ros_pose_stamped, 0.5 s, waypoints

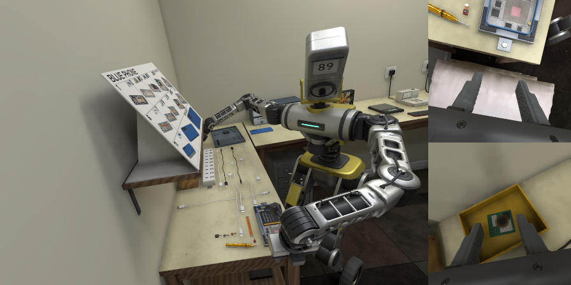R 271 -751 34, 44 -56 -71, -79 -62 0, 49. L 557 184 49, -20 -28 -94, -80 59 0, 50. Base. Camera 899 425 612, -51 -75 -41, -77 62 -17
right_pose: {position: {x: 0.2708, y: -0.7514, z: 0.0339}, orientation: {x: 0.830, y: -0.405, z: 0.344, w: 0.166}}
right_gripper: {position: 0.0493}
left_pose: {position: {x: 0.5571, y: 0.1837, z: 0.0489}, orientation: {x: 0.444, y: -0.879, z: 0.078, w: 0.155}}
left_gripper: {position: 0.0496}
base: {forward: 0.0000, left: 0.0000, turn_left: 0.000}

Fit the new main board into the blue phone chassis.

right_pose: {position: {x: 0.2270, y: -0.7421, z: 0.0739}, orientation: {x: 0.859, y: -0.396, z: 0.294, w: 0.139}}
left_pose: {position: {x: 0.5568, y: 0.1836, z: 0.0487}, orientation: {x: 0.444, y: -0.879, z: 0.078, w: 0.155}}
base: {forward: -0.0001, left: 0.0000, turn_left: 0.000}
